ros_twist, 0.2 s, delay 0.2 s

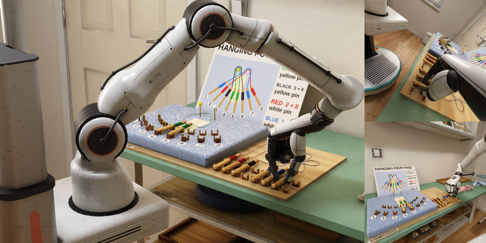R 541 -152 42, -12 0 -99, -19 98 2, 4, tips 21 48 177, 22 85 178, 9 62 105, -14 57 94, -30 56 84. Camera -602 -1124 713, 60 73 -33, 78 -63 0

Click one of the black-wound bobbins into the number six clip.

twist: {linear: {x: -0.001, y: 0.001, z: -0.012}, angular: {x: 0.00, y: 0.00, z: 0.00}}
gripper: {position: 0.004}
thumb: {thumb_x: 0.000, thumb_y: 0.000, thumb_z: 0.000}
index: {index_x: 0.000, index_y: 0.000, index_z: 0.000}
middle: {middle_x: 0.000, middle_y: 0.000, middle_z: 0.000}
ring: {ring_x: 0.000, ring_y: 0.000, ring_z: 0.000}
little: {little_x: 0.000, little_y: 0.000, little_z: 0.000}
